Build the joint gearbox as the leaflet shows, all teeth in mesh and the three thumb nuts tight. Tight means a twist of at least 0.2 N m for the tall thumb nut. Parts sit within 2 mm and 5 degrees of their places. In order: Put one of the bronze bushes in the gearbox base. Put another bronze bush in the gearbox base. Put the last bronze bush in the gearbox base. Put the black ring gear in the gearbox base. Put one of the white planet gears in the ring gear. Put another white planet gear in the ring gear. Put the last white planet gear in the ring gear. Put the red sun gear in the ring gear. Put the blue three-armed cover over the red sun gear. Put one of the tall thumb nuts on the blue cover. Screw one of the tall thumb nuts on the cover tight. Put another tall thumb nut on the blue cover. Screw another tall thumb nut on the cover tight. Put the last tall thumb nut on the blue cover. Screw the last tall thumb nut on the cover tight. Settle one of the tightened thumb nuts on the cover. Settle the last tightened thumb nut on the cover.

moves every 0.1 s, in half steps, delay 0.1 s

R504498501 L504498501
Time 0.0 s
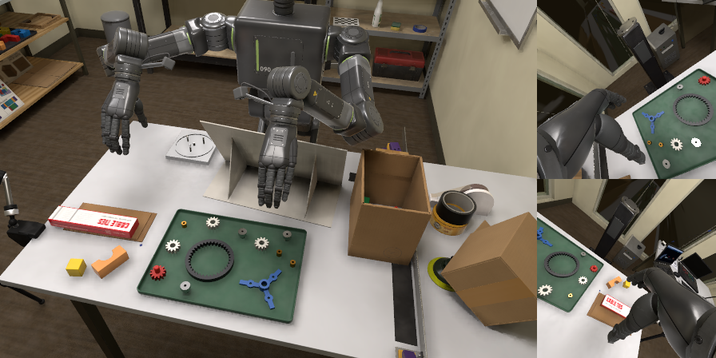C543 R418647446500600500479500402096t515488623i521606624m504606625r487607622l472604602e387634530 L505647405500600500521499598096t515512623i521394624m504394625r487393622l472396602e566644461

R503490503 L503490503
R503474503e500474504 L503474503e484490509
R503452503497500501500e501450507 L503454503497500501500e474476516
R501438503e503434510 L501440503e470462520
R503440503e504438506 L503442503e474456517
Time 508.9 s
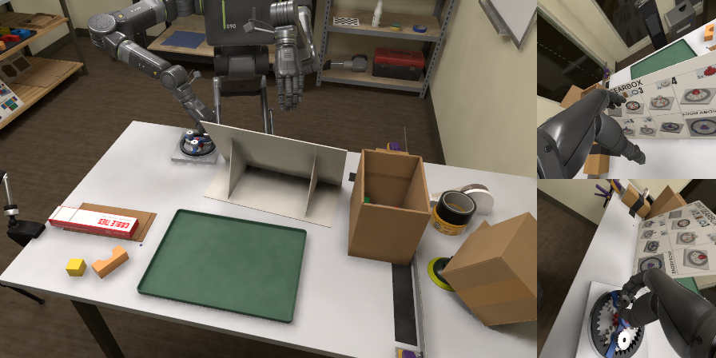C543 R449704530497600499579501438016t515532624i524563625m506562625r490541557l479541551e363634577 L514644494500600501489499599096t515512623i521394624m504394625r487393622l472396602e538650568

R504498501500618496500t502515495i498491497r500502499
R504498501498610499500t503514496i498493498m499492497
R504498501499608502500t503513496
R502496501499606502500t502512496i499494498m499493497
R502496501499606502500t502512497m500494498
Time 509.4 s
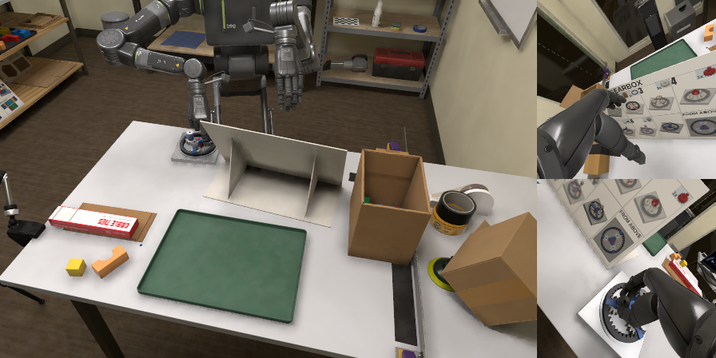C543 R449704530501600501498501400016t515531624i523562625m506561625r490543556l478542551e375647571 L514643494500600501489499599096t515512623i521394624m504394625r487393622l472396602e538650568

R501496503499590502500i499495498m500495498
R503496503499554502500t502513496
hold
hold
R502498501499500502500
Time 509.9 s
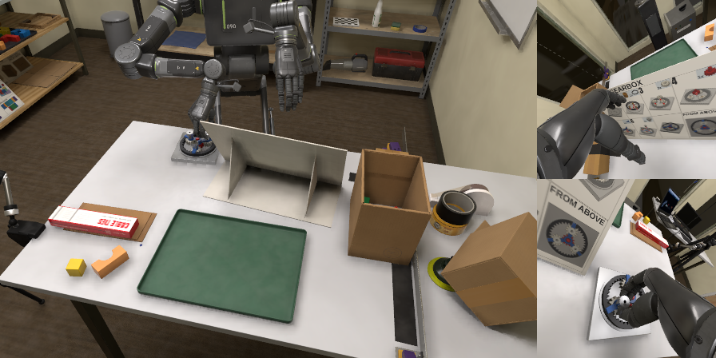C543 R450704530501600500451501413016t514531624i523563625m506562625r490543556l478542551e384653567 L514644494500600501489499599096t515512623i521394624m504394625r487393622l472396602e538650568

Rt502514496i499493498m500493497
Rt502512497i499494499m500494498e500490496
R502496501500486500500t501505499i500498499m500498499
R502496501499470502500t500499500i500501500m500501500
R502498501499436502500t500499500i500502500m500502500
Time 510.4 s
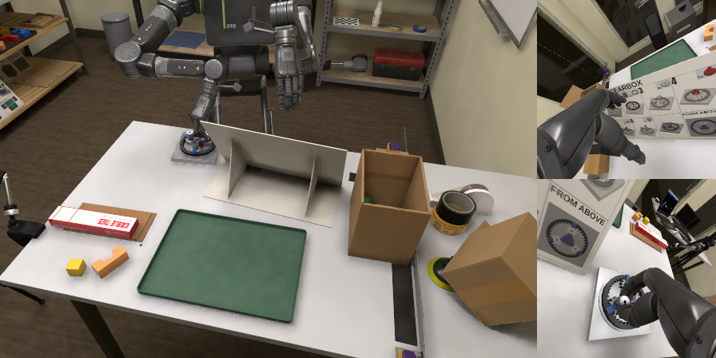C543 R450704530500600500455500411017t515530624i523563625m506562625r490543556l478542551e383651567 L514644494500600501489499599096t515512623i521394624m504394625r487393622l472396602e538650568

R502498501500406500500t500499500i500502500m500502500
R499498502500386500500t500498500i500503500m500502500e410448546
R499498504500380500500t499498500i500503500m500503500e419444547
R499498504500380500500t499498499e435440538
R500498504501384498500t500499500m500503500r500499502l500499501e458424518
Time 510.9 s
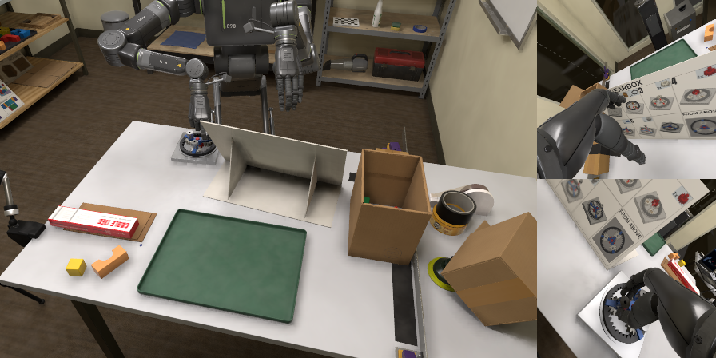C543 R450704530499600500533501406025t515526624i523567625m506566625r490543556l478542551e366640576 L514643494500600501489499599096t515512623i521394624m504394625r487393622l472396602e538650568

R501496503501400498500i500501500r500496503l500498505e483412495
R501494498500420496500r500499505l500499504e500420485
R501496498501434498500r500499504l501498504e509440482
R500496500501438498500i500501500r500501505l501499504e515460484
R502496501500438500500l501499504e515486484
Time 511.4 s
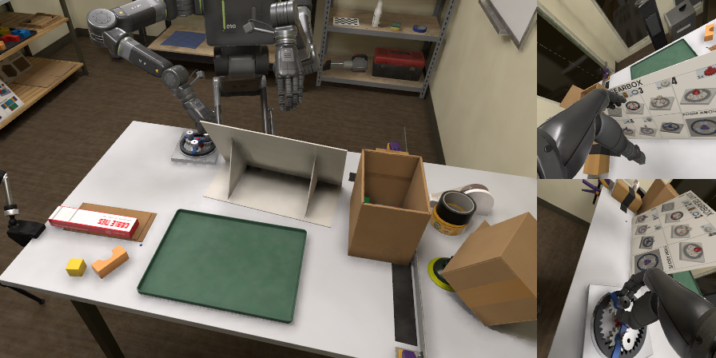C543 R450704530499600500587501451027t515526624i523568625m506568625r490541561l479539556e365624573 L514644494500600501489499599096t515512623i521394624m504394625r487393622l472396602e538650568

R500496500498436499500r500500503l500500502e513510488
R501500503500434500500t500499500l500500501e516528487
R503496503501428498500r500499501e524530484
R503498503501412498500r500500501e540534471
R503498503500396500500r500500501e558532459
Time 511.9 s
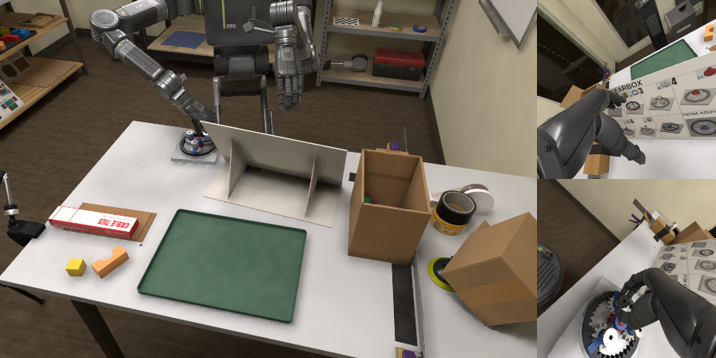C543 R450704530500600500600500504028t514525624i523569625m506568625r490540565l479539559e370629570 L514643494500600501489499599096t515512623i521394624m504394625r487393622l472396602e538650568

R504496501500386500500e577526449
R504496501500382500500e591516446
R501498503500378500500e601508448
R501498503500378500500e604504451
R501498503499378502500e601498459
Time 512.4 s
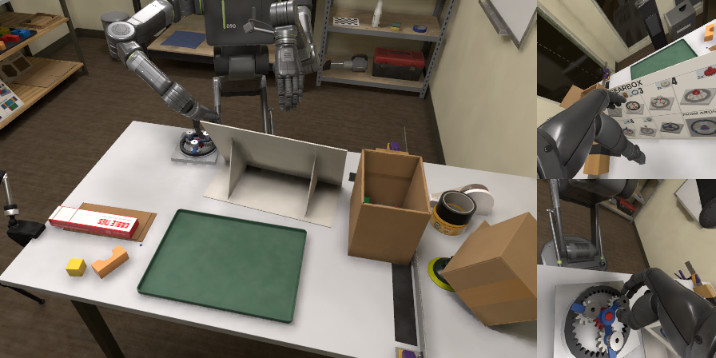C543 R450704530501600500556499583028t514525624i523569625m506568625r490540566l479539559e390633558 L514644494500600501489499599096t515512623i521394624m504394625r487393622l472396602e538650568

R501498503499380502500e595494467
R499498502497378503500e585488476
R500498500497390503500e569486483
R500498500499428504500
R498498499499468504500
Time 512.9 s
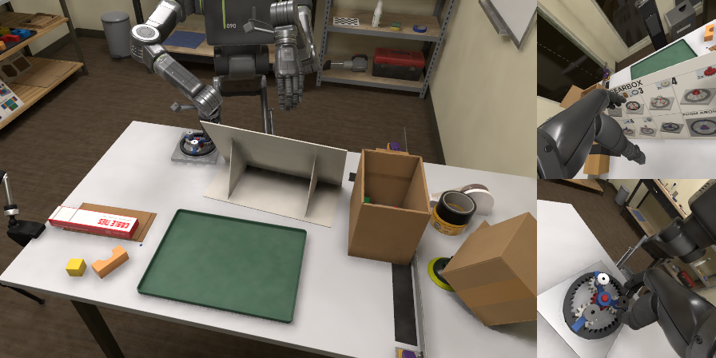C543 R451704531501600501466500594028t514525624i523569625m506568625r490540566l479539559e407630553 L514644494500600501489499599096t515512623i521394624m504394625r487393622l472396602e538650568

R498498499499492502500
hold
R499498502
Rt501500500i500501500m500499500
R499498502500504500500t501505500i500497500m500495500
R499498502500506500500m500495500
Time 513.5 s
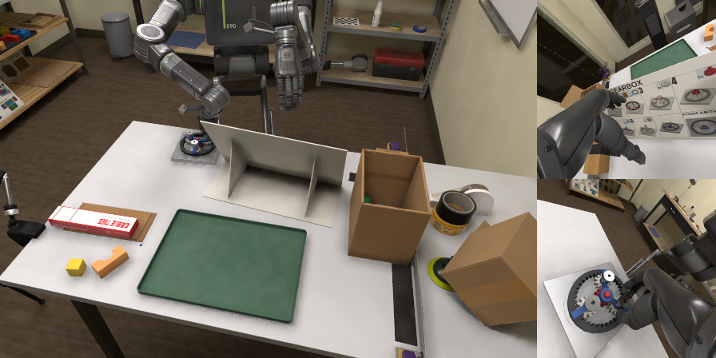C543 R450704530500600501459499591028t515525624i523569625m506568625r490540566l479539559e408630552 L514644494500600501489499599096t515512623i521394624m504394625r487393622l472396602e538650568

R499498502500516500500i500496500m500495500
R499498502497530501500t500499500i500496500
R499498502497554501500m500499500
R499498502500578500500t500507498m500496498
R499498502501596498500t501515496i499496498m500492496r500500497l500501498
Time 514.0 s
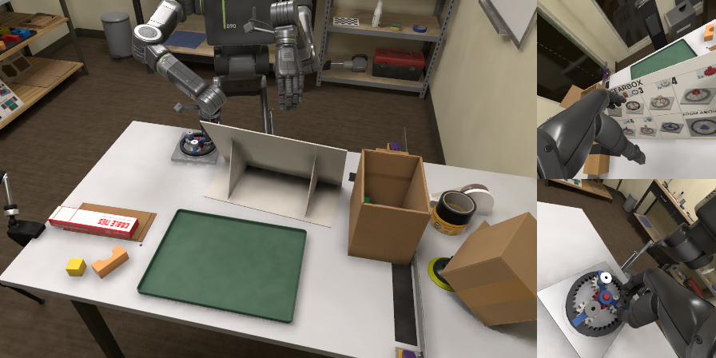C543 R450704530500600500484500599021t515528624i523563625m506563626r490540566l479539559e402632554 L514644494500600501489499599096t515512623i521394624m504394625r487393622l472396602e538650568

R499498502500604500500i499496498l501500497
R499498502500608500500t502516496i499494498m499492497r500500497l501501497
R501498503500606500500t503517494i499493498m499491496r500500497l501501498
R501496503498606499500t503519494i499492498m499490496r500500497l500500498
R501496503498606499500t503520493i499491497m500489495r500500497l500500498
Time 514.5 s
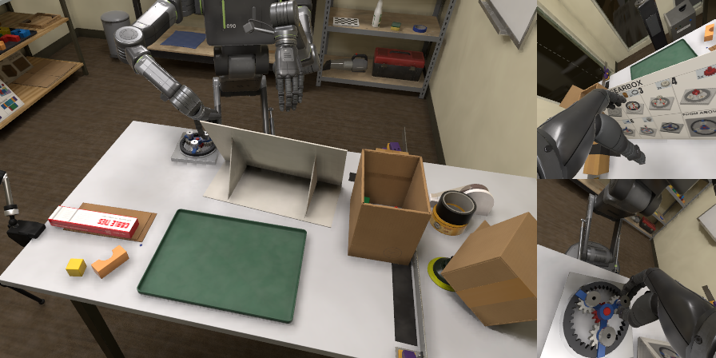C543 R450704530499600500563500577016t515531624i523563624m506562625r490541561l479540555e384635562 L514644494500600501489499599096t515512623i521394624m504394625r487393622l472396602e538650568

R501496503498606499500t503522492i499490497m500488495r500500497l500500498
R501498503498606499500t502521493l500501498
R501498503498606499500t502520493i498491497m500489496r500501498l500501498
R501498503498608499500t502519493i498492497m500490496
R499498502496602499500t502518494r499501498l500501499
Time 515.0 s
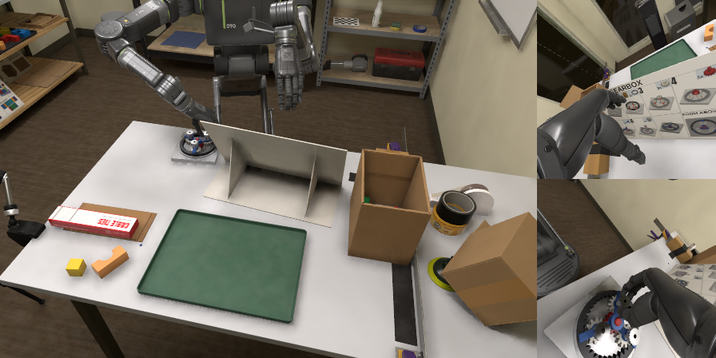C543 R450704530499600500600501502016t515532624i523563625m506562625r490541558l479541552e367633573 L514644494500600501489499599096t515512623i521394624m504394625r487393622l472396602e538650568

R497498501491594501500t502516495i499492498m499491496r499501499l500501499
R499500504492592503500i499492498
R501498503500604500500t501515495r500502499
R504498501504620495500t500514495
R504498501502622494500
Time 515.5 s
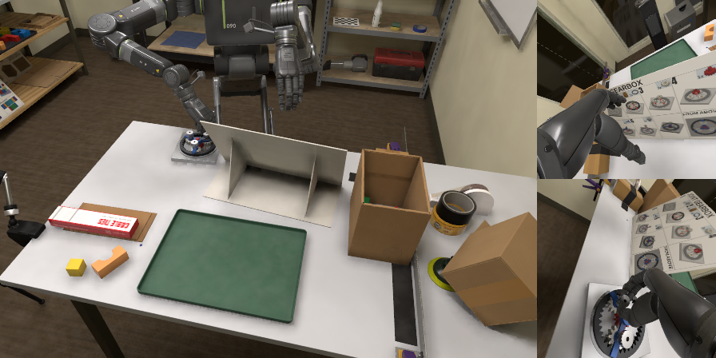C543 R449704530497600499570501429015t516532624i524564625m506562625r490543556l478542551e364636577 L514644494500600501489499599096t515512623i521394624m504394625r487393622l472396602e538650568

R502498501499614497500
R502498501498608499500t501516495
R502498501499608502500
R502496501499600502500
R502496501499568502500
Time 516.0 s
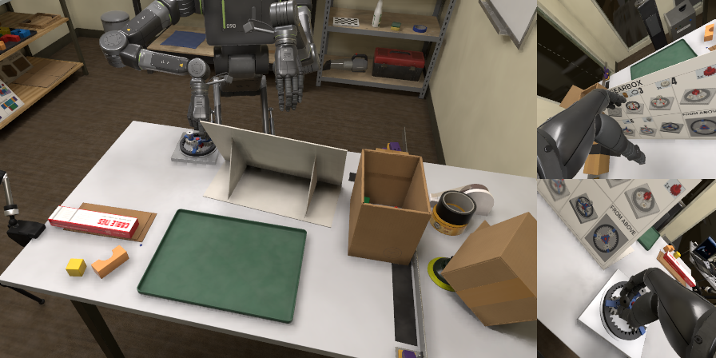C543 R449704530501600500486500401016t515531624i523562625m506561625r490543556l478542551e377648570 L514644494500600501489499599096t515512623i521394624m504394625r487393622l472396602e538650568

R502496501499532502500
hold
hold
Ri499494498m500493498
R499498502502492501500t501509498i499497499m500496499e494488498
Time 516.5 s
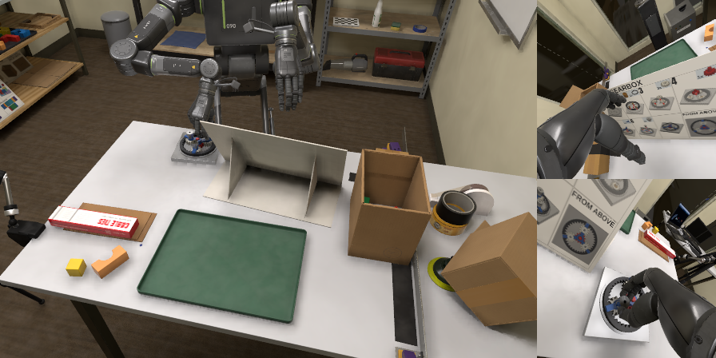C543 R450704530500600500465500406016t514531624i523562625m506561625r490543556l478542551e381650568 L514644494500600501489499599096t515512623i521394624m504394625r487393622l472396602e538650568

R499496502501478503500t500499500i500499500m500500499
R499498502501450503500i500501500m500501500
R501498503500414500500t500499500i500502500m500502500
R501498503501386498500t499499500i500502500m500502500e419450547
R499498504501374498500t499498500i500503500m500503500e424440545
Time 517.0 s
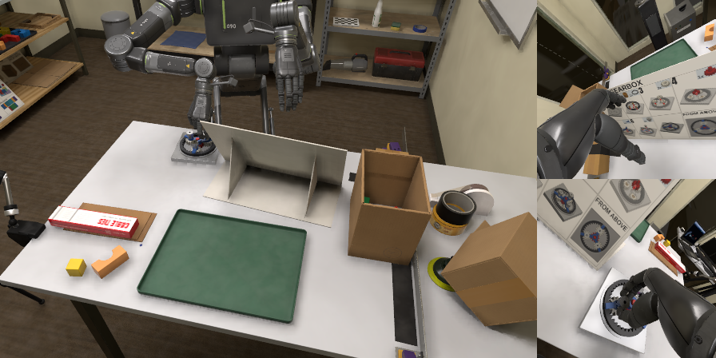C543 R450704530499600500503501400021t515528624i523564625m505563625r490543556l478542551e370644573 L514644494500600501489499599096t515512623i521394624m504394625r487393622l472396602e538650568

R500498504501380498500i500502500e447434530
R501498503499396497500m500503500r500499502l500499501e470444516
R504496501499408497500t500499500i500501500r500500503e490442498
R501496503501418498500m500502500r500500503l501497503e504438484
R500496500501428498500i500502500m501502500r500500504l501499505e513448479
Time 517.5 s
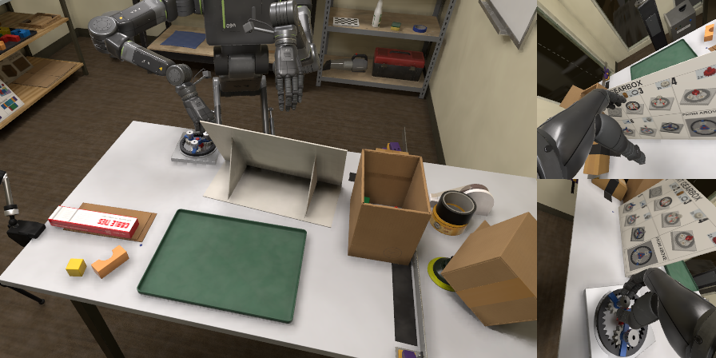C543 R450704530499600500579501439026t514526624i523567625m505567625r490543558l478541552e364629575 L514644494500600501489499599096t515512623i521394624m504394625r487393622l472396602e538650568

R501496498501434498500r500498506l500499504e514474482
R502498501501436498500r500498504l500500502e514504486
R501498503500428500500t501499500r500498503l500500502e519522484
R501496503500416500500r500500502e531530478
R503496503501406498500r500500502l500500502e546532467
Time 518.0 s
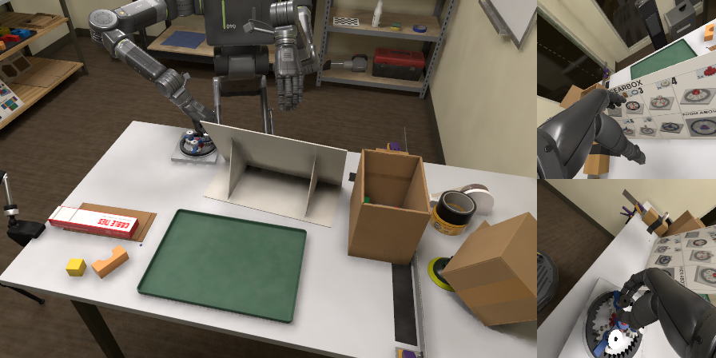C543 R449704530499600500600501491028t515525624i523568625m506569625r490540565l478539557e368629571 L514643494500600501489499599096t515512623i521394624m504394625r487393622l472396602e538650568

R504496501501392498500l500500502e564530454
R504498501501380498500e583522445
R504498501500374500500e599516441
R503496503500372500500e606506446
R501498503500372500500e607500453
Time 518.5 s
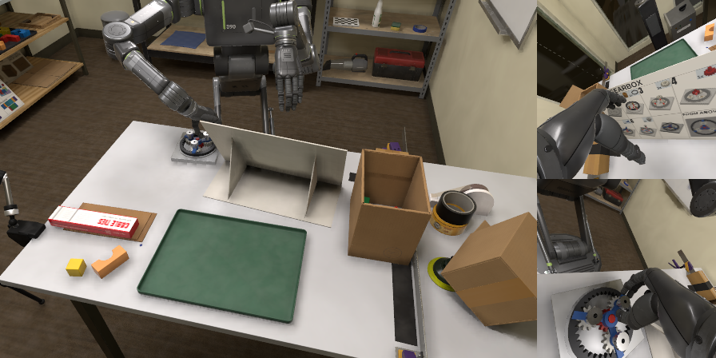C543 R450704530501600500567499574028t515525624i523568625m506569625r490541566l478539559e387634560 L514644494500600501489499599096t515512623i521394624m504394625r487393622l472396602e538650568

R501498503499372502500e604494460
R500498500497374501500e596490470
R500498500497378501500e580486478
R500498500499412502500
R499498502499456504500
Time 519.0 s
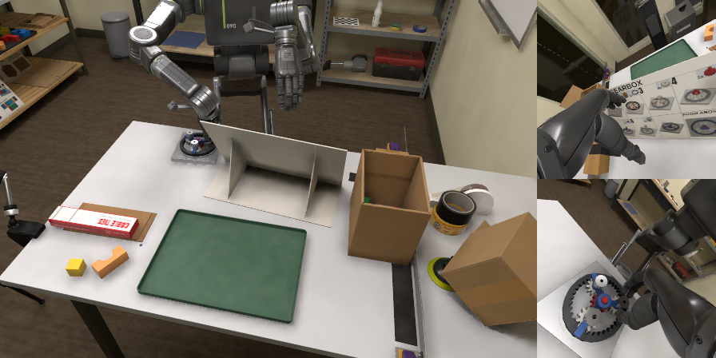C543 R451704531502600501473499596028t515525624i523568625m506569625r490541566l478539559e406632553 L514643494500600501489499599096t515512623i521394624m504394625r487393622l472396602e538650568

hold
hold
hold
hold
Rt500502500m500499500
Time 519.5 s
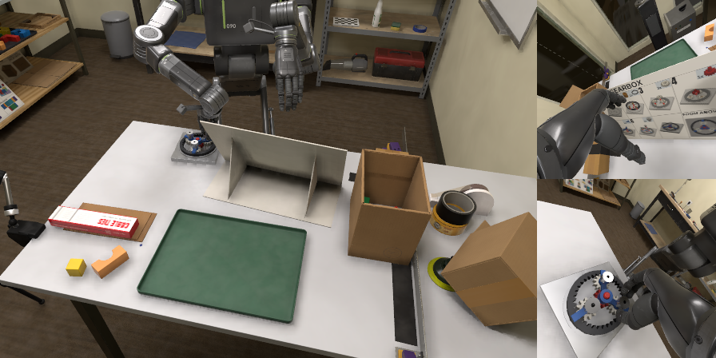C543 R450704531500600501463499593028t515525624i523568625m506569625r490541566l478539559e407631553 L514644494500600501489499599096t515512623i521394624m504394625r487393622l472396602e538650568

R500500500500504500500t500504500i500497500m500496500
R500500500500508500500t500504500
R499500502500520500500t500504500m500496500
R499498502499534502500t500504500i500497500m500496500
R499498502499562502500t500499500
R501498503498586499500i500497500m500501500
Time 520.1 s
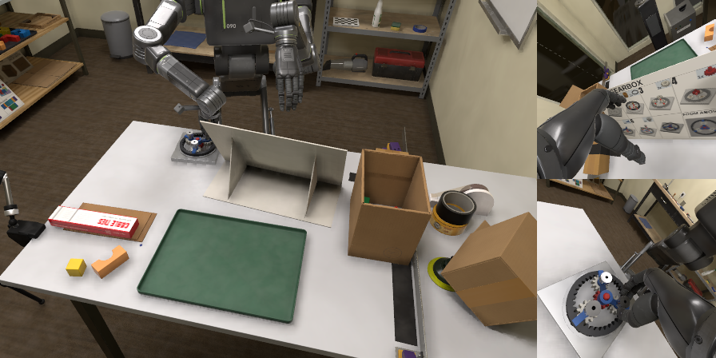C543 R450704530500600501479499598020t515529625i523564625m506564625r490541566l478539559e404633554 L514644494500600501489499599096t515512623i521394624m504394625r487393622l472396602e538650568

R499498502498602499500t501508498i500499500m500497499
R499498502498606499500t502521494i499493498m499491496r500500497l501500498
R499498502500606500500t503530488i498487495m499485493
R501498503501606498500t504527490m499486494r500500497l501500497
R501496503501604498500t504523491i498489496m500487495r500500497
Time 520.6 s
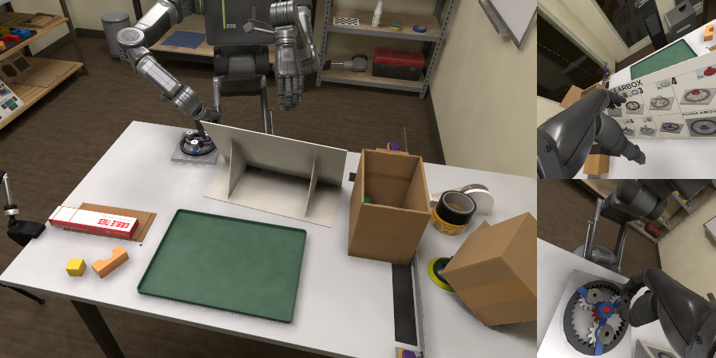C543 R450705530499600500557500582015t514532624i523563625m506563625r490541564l479539558e385637561 L514644494500600501489499599096t515512623i521394624m504394625r487393622l472396602e538650568

R501496503498606499500t503522492i499490497m500488496r500500497l500500498
R501496503497606501500t503520493i499491497m500490496r500500497l500500498
R501498503498606499500t503518494i499492498m499490496r500500497l500501498
R501498503498606499500t502515495i498493498m499492497l500501498
R501498503498604499500t502514496i498494498r500501497l500501498
